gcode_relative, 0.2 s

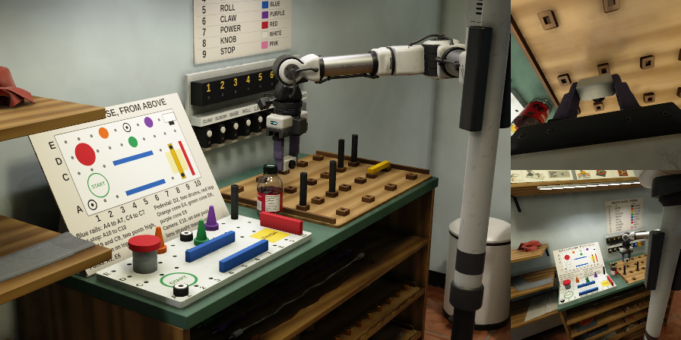R 713 182 85, 0 1 -100, 43 -90 -1, 51. Base. Camera -830 1109 568, 85 -46 -27, -48 -88 1

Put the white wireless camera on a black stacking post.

G91 G1 X-8.1 Y32.7 Z27.4 A0.0 B0.0 C0.0 S41.2
